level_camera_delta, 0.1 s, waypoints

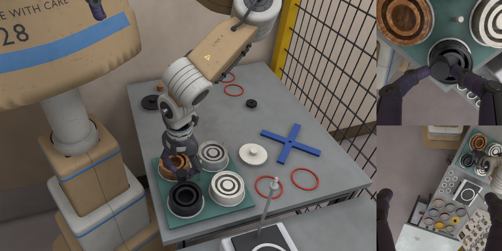R -179 155 342, 0 100 0, 78 0 63, 126, tips 0 -74 146, 0 74 147. L -24 622 477, 0 100 0, 90 0 -43, 24, tips 0 22 145, 0 -19 146. Base. Camera 740, -1 69 72, 100 1 0

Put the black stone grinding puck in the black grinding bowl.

R500500500500500500500 L507507479500499500486t500490497i500516494 B500500500
